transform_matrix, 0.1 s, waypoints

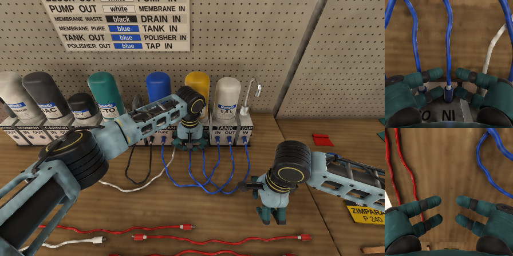R 345 -205 40, -1 0 -100, 100 0 -1, 22, tips 19 -19 109, 19 19 109, -19 18 109, -19 -19 109. L 556 7 44, 2 1 -100, 2 100 1, 17, tips 19 17 109, 19 -17 109, -19 -17 109, -19 17 109. Base. Head 0 45. Camera 136 -2 571, 71 0 -71, 0 -100 0
right matrix: -0.001 1.000 -0.006 0.345 1.000 0.001 0.003 -0.205 0.003 -0.006 -1.000 0.040; gripper: 0.022; thumb: 0.019 -0.019 0.109; index: 0.019 0.019 0.109; middle: -0.019 0.018 0.109; ring: -0.019 -0.019 0.109
left matrix: -1.000 0.021 0.023 0.556 0.022 1.000 0.005 0.007 -0.022 0.006 -1.000 0.044; gripper: 0.017; thumb: 0.019 0.017 0.109; index: 0.019 -0.017 0.109; middle: -0.019 -0.017 0.109; ring: -0.019 0.017 0.109
base: 0.000 0.000 0.000
head: -0.001 0.785

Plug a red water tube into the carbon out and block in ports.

right matrix: -0.011 1.000 -0.006 0.344 1.000 0.011 0.003 -0.205 0.003 -0.006 -1.000 0.041
left matrix: -0.999 0.021 0.023 0.555 0.021 1.000 0.005 0.007 -0.023 0.005 -1.000 0.056; gripper: 0.021; thumb: 0.019 0.019 0.109; index: 0.019 -0.018 0.109; middle: -0.019 -0.018 0.109
head: 0.000 0.782
